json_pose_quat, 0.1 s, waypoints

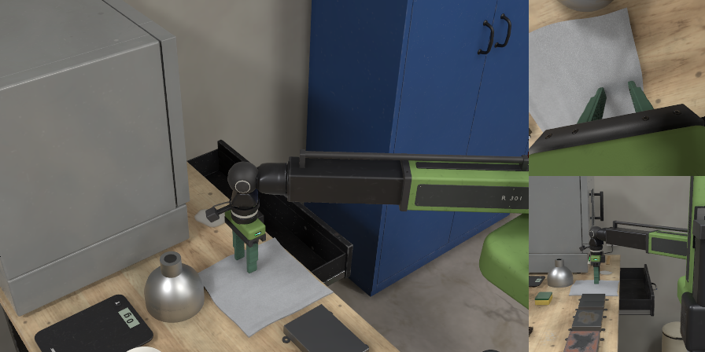R 524 581 921, 1 0 -100, 100 -4 1, 45. Camera -533 1293 2121, 65 -47 -59, -59 -81 0
{"arm": {"position": [0.524, 0.581, 0.921], "rotation": [0.002, 0.720, 0.694, 0.002], "gripper": 0.045}}

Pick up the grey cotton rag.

{"arm": {"position": [0.524, 0.581, 0.917]}}
